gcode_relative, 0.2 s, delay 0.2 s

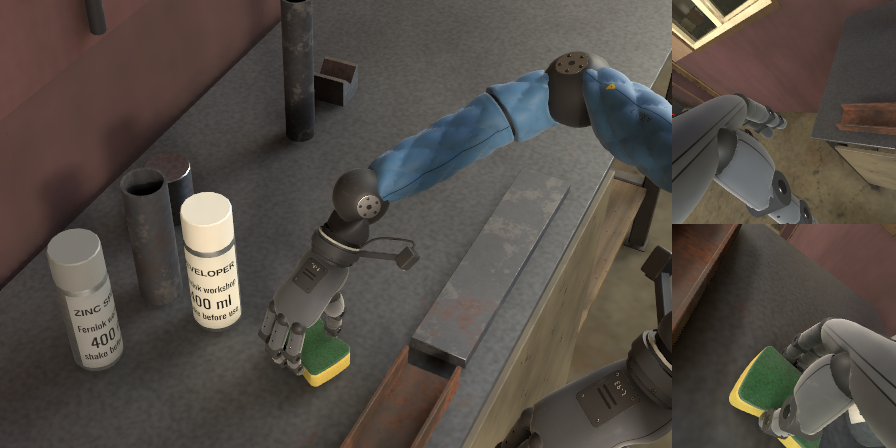R 451 -509 22, 0 0 -100, 90 44 0, 46, tips 17 14 124, 26 77 125, 6 75 125, -15 72 121. L 360 -58 340, 0 0 -100, -100 0 0, 96, tips 17 13 122, 29 -106 124, 6 -107 125, -18 -107 121. Camera 681 365 1097, -21 -70 -69, -96 29 0

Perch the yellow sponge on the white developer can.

T1 G91 G1 X-0.7 Y-2.3 Z40.7 A-0.1 B-0.1 C-1.1 S30.8
T2 G91 G1 X0.0 Y-0.2 Z0.0
